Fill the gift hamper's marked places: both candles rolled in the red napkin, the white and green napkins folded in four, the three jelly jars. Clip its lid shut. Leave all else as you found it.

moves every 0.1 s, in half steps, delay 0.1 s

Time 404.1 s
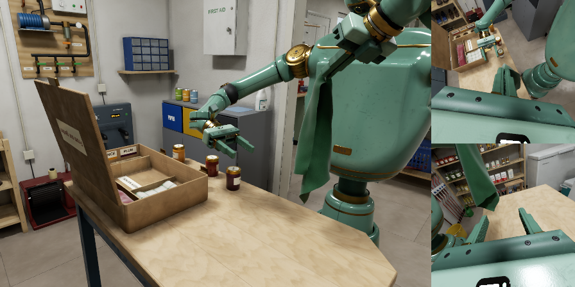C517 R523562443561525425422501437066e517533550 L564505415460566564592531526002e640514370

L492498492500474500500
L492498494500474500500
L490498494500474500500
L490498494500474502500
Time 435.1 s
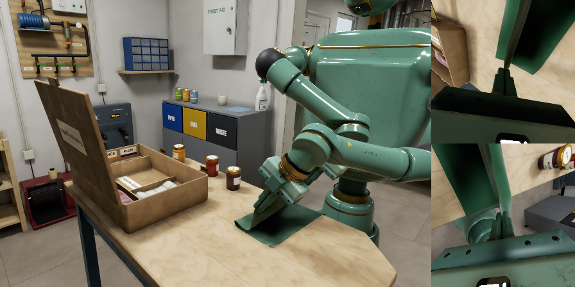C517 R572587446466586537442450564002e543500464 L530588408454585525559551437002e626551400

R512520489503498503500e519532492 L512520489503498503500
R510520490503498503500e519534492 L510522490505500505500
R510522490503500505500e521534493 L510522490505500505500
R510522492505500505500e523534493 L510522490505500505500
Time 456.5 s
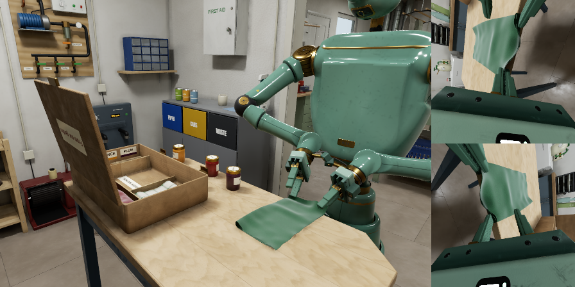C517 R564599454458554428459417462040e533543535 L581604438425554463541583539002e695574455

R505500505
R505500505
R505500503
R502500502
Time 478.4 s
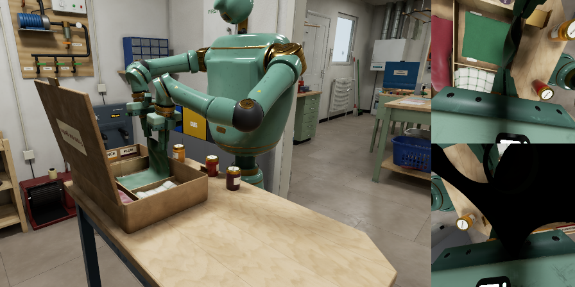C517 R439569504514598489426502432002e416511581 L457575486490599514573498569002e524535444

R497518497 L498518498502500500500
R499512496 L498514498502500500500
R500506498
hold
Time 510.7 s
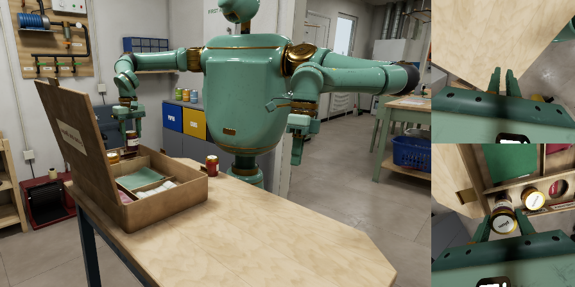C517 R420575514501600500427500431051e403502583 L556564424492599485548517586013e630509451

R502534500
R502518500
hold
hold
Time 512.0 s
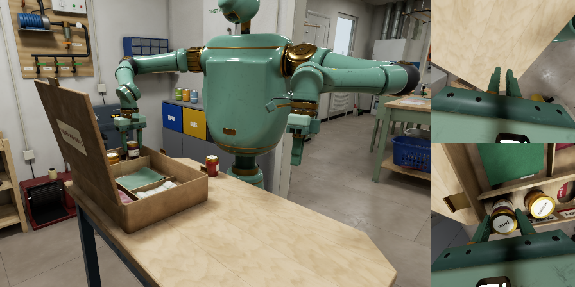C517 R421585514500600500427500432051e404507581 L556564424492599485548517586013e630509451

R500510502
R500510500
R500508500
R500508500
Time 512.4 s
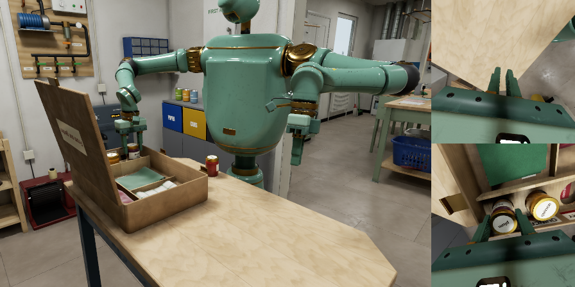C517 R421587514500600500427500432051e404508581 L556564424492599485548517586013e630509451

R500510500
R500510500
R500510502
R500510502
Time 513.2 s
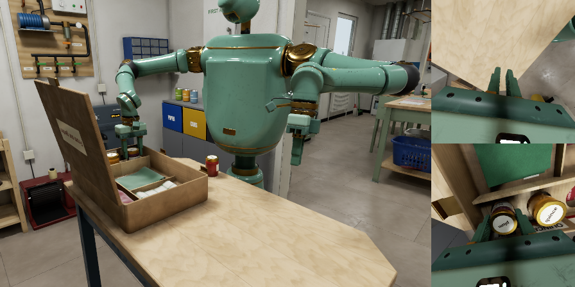C517 R421592514500600500427500432051e404511580 L556564424492599485548517586013e630509451

R500510502
R500498500
hold
R500498500
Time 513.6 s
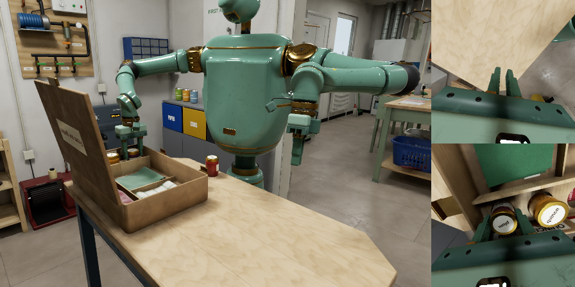C517 R421593514500600500427500432051e404511580 L556564424492599485548517586013e630509451

hold
hold
hold
R500500500500500500515
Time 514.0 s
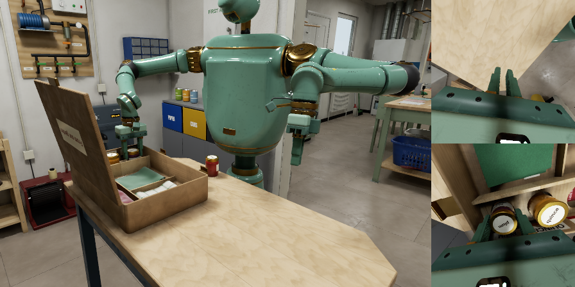C517 R421593514500600500427500432051e404511580 L556564424492599485548517586013e630509451

R502500500500500500507
hold
hold
R500498500
R500494500
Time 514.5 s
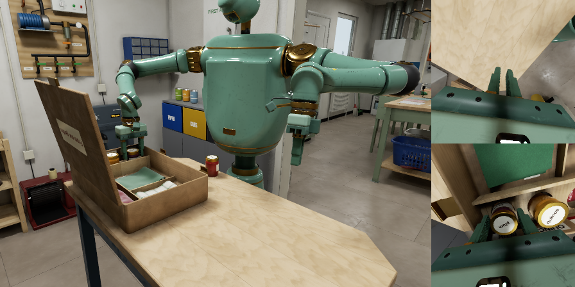C517 R421593514500600500427500432058e404511579 L556564424492599485548517586013e630509451

R500490500
R500480502
R500468502
R500454500
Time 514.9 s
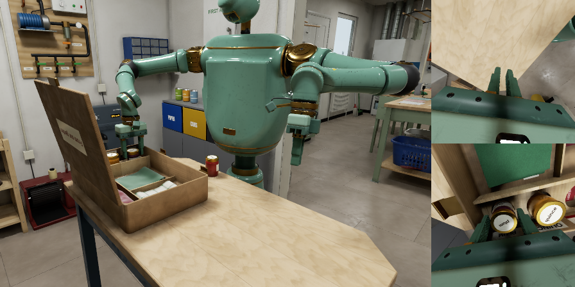C517 R421591514500600500427500432058e404510580 L556564424492599485548517586013e630509451

R502444500
R510442500502498498500
R524446499502496498503
R544458496500494500500
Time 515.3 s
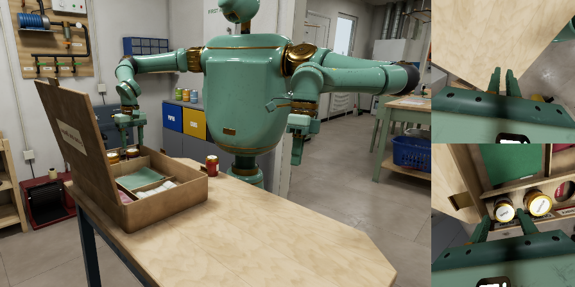C517 R422580514500600500427500432058e404506582 L556564424492599485548517586013e630509451

R560468495500492500505
R568476493502492500500
R572480492502492500505
R574486492500492500500
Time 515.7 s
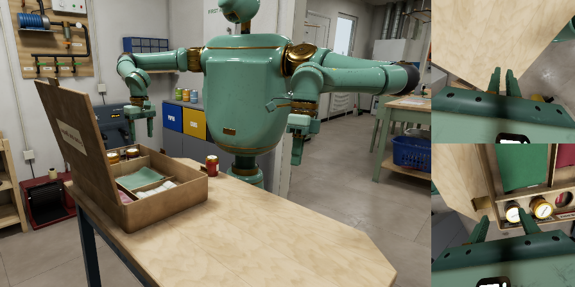C517 R433572513500600500430500428063e403503577 L556564425492599485548517586013e630509451

R576492491
R576498491
R575500489502500498500
R575502489
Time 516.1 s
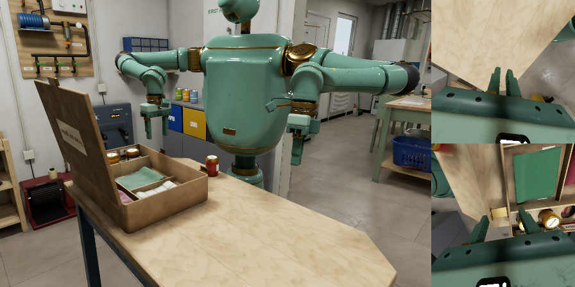C517 R449571511500600500433500426065e405502567 L556564424492599485548517586013e630509451

R575504489500500498504
R575504489
R575502489
R575502489
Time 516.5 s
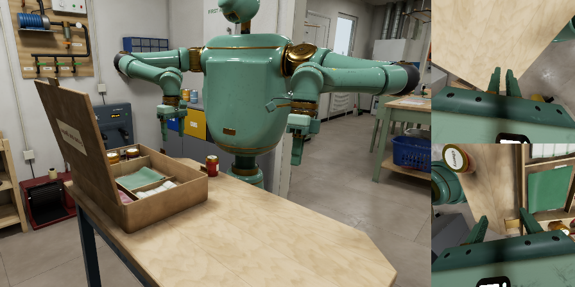C517 R466572508501600500433501426069e410503549 L556564424492599485548517586013e630509451

R575502489
R575502489
R575502489500500500503
R572506490
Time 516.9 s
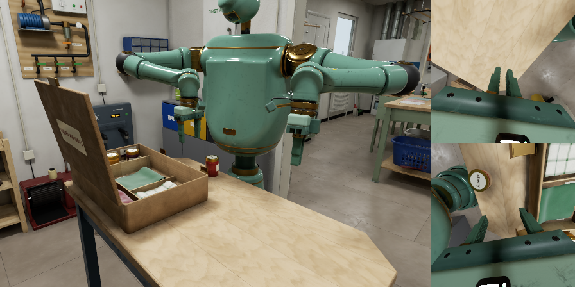C517 R480572506501600500433501426069e416502537 L556564424492599485548517586013e630509451

R567512489
R559522489
R549528489
R535530490
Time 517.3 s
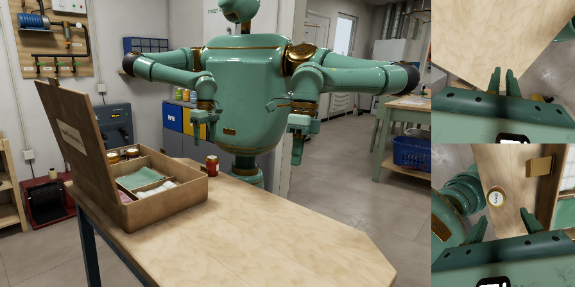C517 R494575504500600501433500426072e427504524 L556564424492599485548517586013e630509451

R523526493
R511516495
R504504499
hold
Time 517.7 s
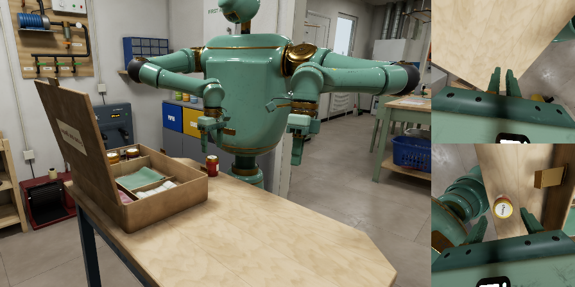C517 R500580502500600501433501426072e432508521 L556564424492599485548517586013e630509451

hold
R500506500
R500514500498498500503
R502524502
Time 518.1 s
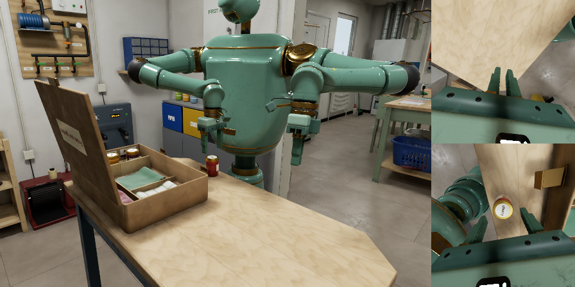C517 R500581502500600500433500426072e432509521 L556564424492599485548517586013e630509451

R502532502500500500496
R500536502500500500500
R500536502
R500534500
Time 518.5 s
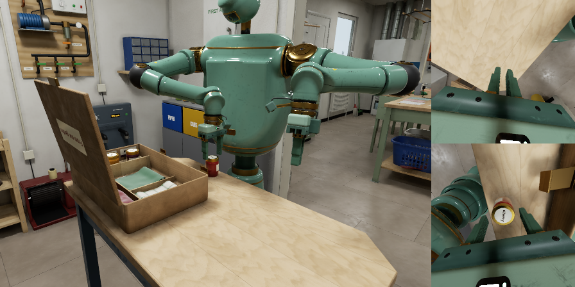C517 R500588502500600500434500425068e433514521 L556564424492599485548517586013e630509451

R500532502500500500496
R500524500
R500516500
R500508500
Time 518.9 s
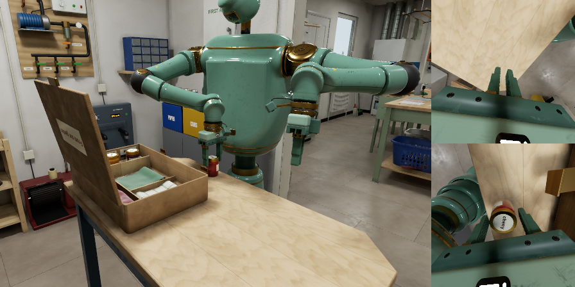C517 R500594502500600500434500425064e433519522 L556564424492599485548517586013e630509451

hold
R500500502
R500500502500500500503
hold
R500500500500500500487
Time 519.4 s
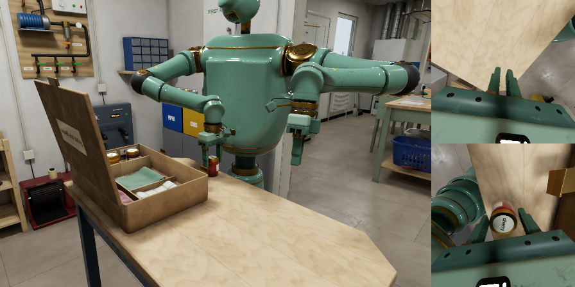C517 R500595502500600500434500425067e433519522 L556564424492599485548517586013e630509451

hold
hold
hold
R500498502500500500489
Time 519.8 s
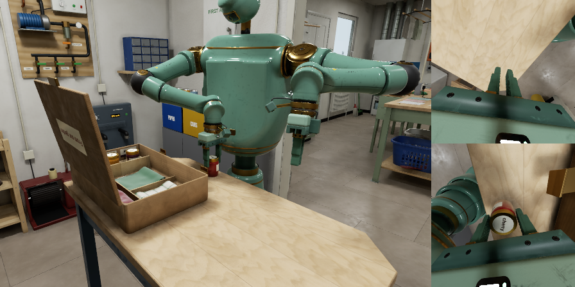C517 R500595502500600500434500425054e433520522 L556564424492599485548517586013e630509451

hold
hold
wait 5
R500486500
R502470500e496486499
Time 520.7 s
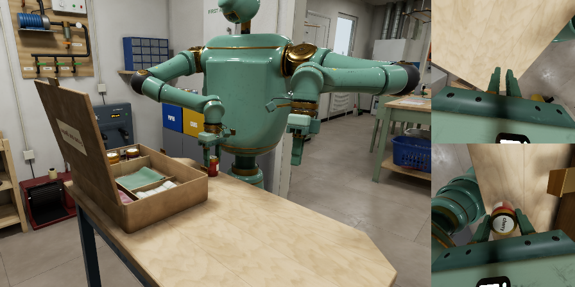C517 R500595502500600500434500425051e433520522 L556564424492599485548517586013e630509451

R500454500
R500444500
R500434500
R500430500
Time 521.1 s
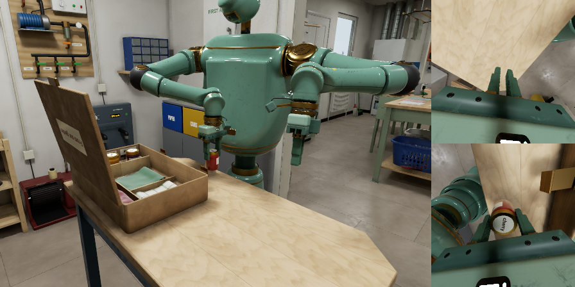C517 R500587502500600500434500425051e432514521 L556564424492599485548517586013e630509451

R490436500
R477444497
R460456495
R445470492
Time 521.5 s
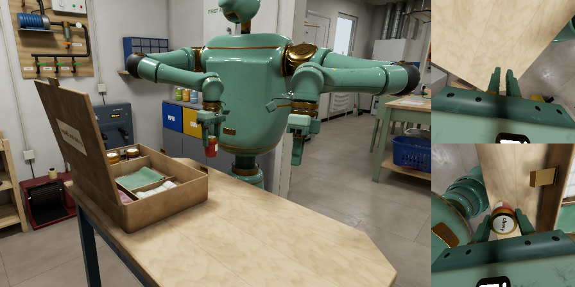C517 R498573502500600500434500425051e430503522 L556564424492599485548517586013e630509451

R436478490
R432480491
R430482491
R428482490e462498551
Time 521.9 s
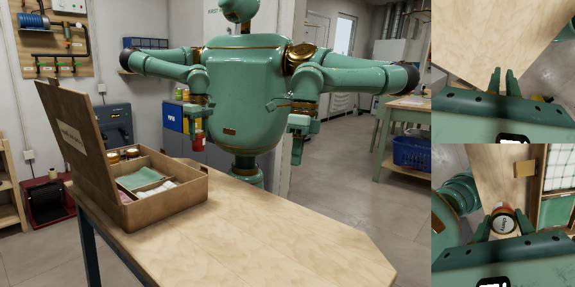C517 R485568500501600500434500425051e421499531 L556564424492599485548517586013e630509451

R428486490
R430490491500502500500
R431492493
R429494493
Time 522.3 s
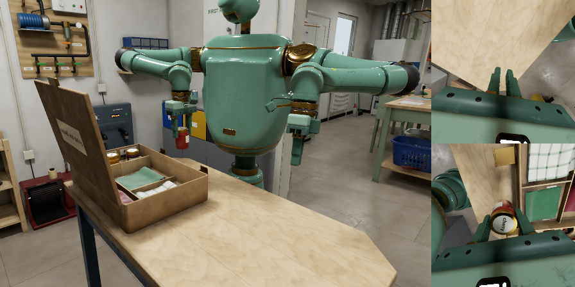C517 R470565497501600500433500425051e414499541 L556564424492599485548517586013e630509451

R429498493500502502500
R428500491500504502500
R428500491
R428500491498502500500
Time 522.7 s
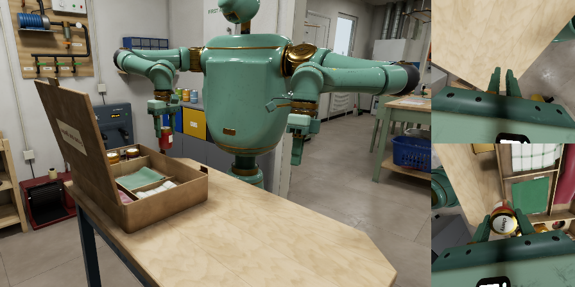C517 R455565495501600500432500427051e409499550 L556564424492599485548517586013e630509451

R426500492498502500500
R426498492500504500500
R428498491
R428500491500502502500
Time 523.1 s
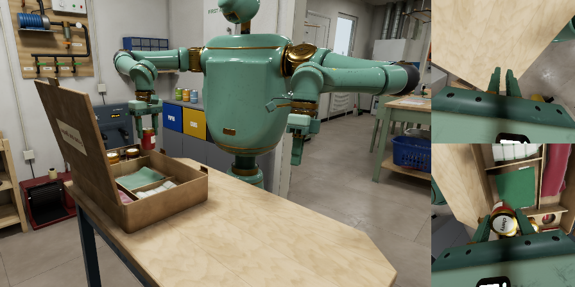C517 R440565493501600500431500428051e407500558 L556564424492599485548517586013e630509451

R428500491498502502500
R428498491
R428498491498504500500
R428498491
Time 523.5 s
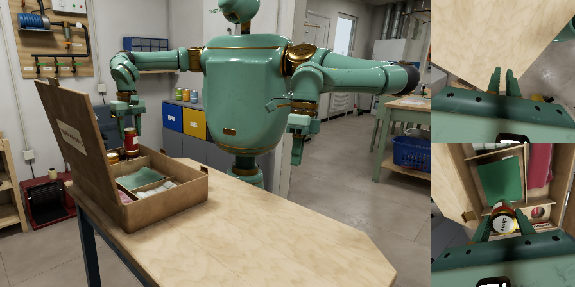C517 R425566491501600500430500429051e406501561 L556564424492599485548517586013e630509451

R428498491500502502500
R428498491500502502500
R428498491
R428498491500502500500
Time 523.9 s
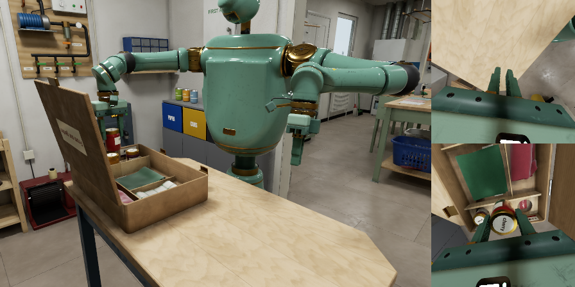C517 R407566489501600500428500430051e406503561 L556564424492599485548517586013e630509451

R432502489500504502500
R436510488498504502500
R450524489
R462538488
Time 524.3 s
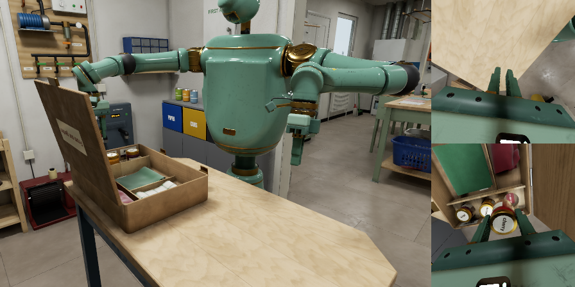C517 R395567487501600500427500432051e407504558 L556564424492599485548517586013e630509451

R479546488
R490550494
R500544498
R500534500
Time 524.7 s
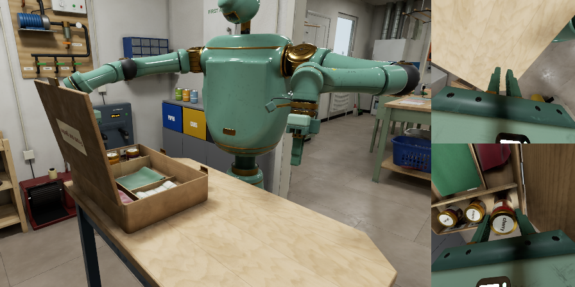C517 R389576485500600500427500432051e408509554 L556564424492599485548517586013e630509451

R502518500
hold
hold
hold
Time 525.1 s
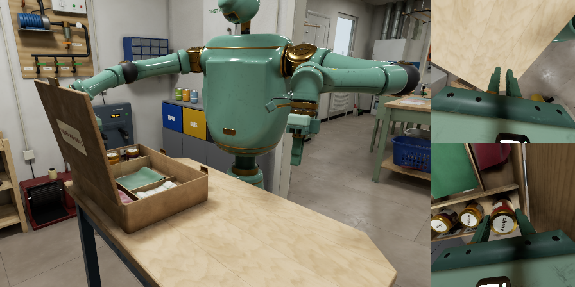C517 R389581485500600499427500432051e409512554 L556564424492599485548517586013e630509451

hold
R502502502
R502508502502500500500
R504510501
R504508499
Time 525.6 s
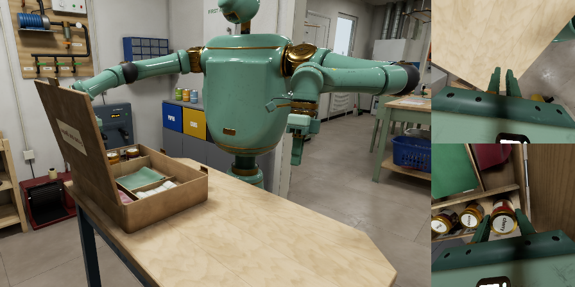C517 R389582485500600500427500432051e409512553 L556564424492599485548517586013e630509451

R502508500
R500508502
R500508502
R500510502
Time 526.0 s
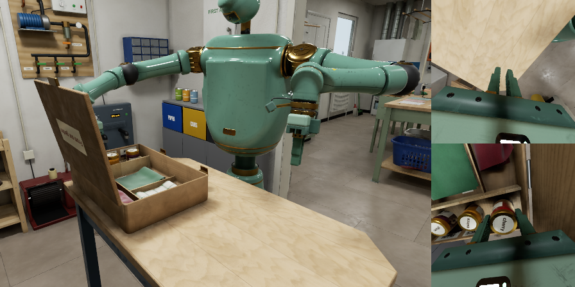C517 R390584485500600500427500432051e410514553 L556564424492599485548517586013e630509451

R500510500
R500510500
R500508500
R502510502
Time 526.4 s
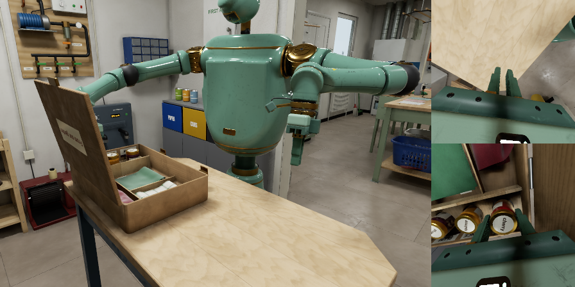C517 R390587485500600500427500432051e410515552 L556564424492599485548517586013e630509451

R502510502
R500510500
R500510500
R500510502
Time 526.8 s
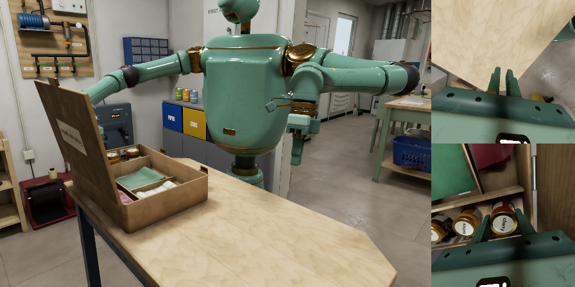C517 R390590485500600500427500432051e411516552 L556564424492599485548517586013e630509451

R500508502
R500508500
R502510500
R502510500
